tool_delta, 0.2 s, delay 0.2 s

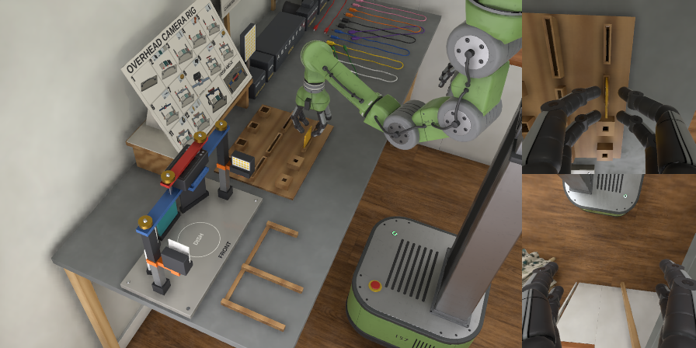R 678 1064 1388, 0 100 0, -96 0 26, 126, tips 18 -74 147, 18 74 147, -18 74 147, -18 -74 147. L 152 1054 1165, 1 100 -1, 91 -1 -42, 21, tips 18 19 147, 18 -18 147, -18 -18 147, -18 18 147. Base. Camera 1133, 0 73 68, 100 0 0

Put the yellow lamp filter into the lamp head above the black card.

R500500500500500500500m500500500r500500500 L501500514500500500482t500491500i500510500m500510500r500492500 B500500500
